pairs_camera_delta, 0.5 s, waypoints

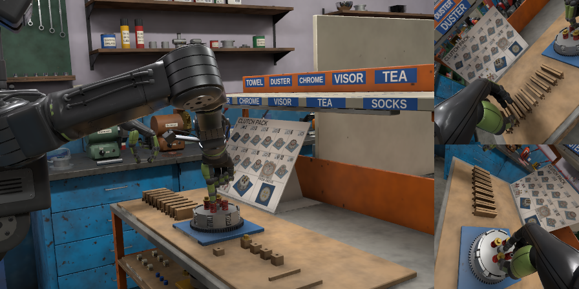R -10 133 1151, 5 99 13, 11 -14 98, 8, tips 15 31 124, 15 63 125, 7 44 74, -10 40 66, -21 39 60. L -231 46 1417, 4 99 12, -97 6 -25, 21, tips 15 -29 125, 24 -65 126, 6 -64 125, -10 -41 66, -21 -39 59. Base. Camera 398, -5 -99 -14

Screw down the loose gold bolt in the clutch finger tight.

R: position x=+0 y=+1 z=-1 rotation rx=-2.4 ry=-41.8 rz=-5.6 grip=-1 thumb thumb_x=+0 thumb_y=+0 thumb_z=+0 index index_x=+0 index_y=+0 index_z=+0 middle middle_x=+0 middle_y=+0 middle_z=+0 ring ring_x=+0 ring_y=+0 ring_z=+0 little little_x=+1 little_y=+0 little_z=+0 | L: position x=+1 y=+0 z=-1 rotation rx=+0.0 ry=+0.0 rz=+0.1 thumb thumb_x=+0 thumb_y=+0 thumb_z=+0 index index_x=+0 index_y=+1 index_z=+0 middle middle_x=+0 middle_y=+0 middle_z=+0 ring ring_x=+0 ring_y=+0 ring_z=+0 little little_x=+0 little_y=+0 little_z=+0 | base forward=+0 left=+0 turn_left=+0.0
